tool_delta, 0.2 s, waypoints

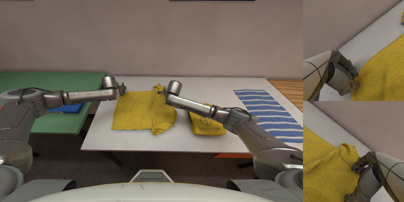R 115 614 551, 0 100 1, 0 -1 100, 66, tips 12 10 134, 25 92 135, 7 92 135, -12 92 131. L -235 614 591, 0 100 0, -1 0 -100, 10, tips 16 -38 134, 25 -64 135, 6 -63 135, -11 -62 131. Base. Head 0 50. Camera 1451, 0 77 64, 100 0 0

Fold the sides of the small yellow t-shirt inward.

R500500505500500500499t500502500i500500500m500501501r500500500 L500503502500500500494t500498501i500505500m500505500r500505500 B500500500
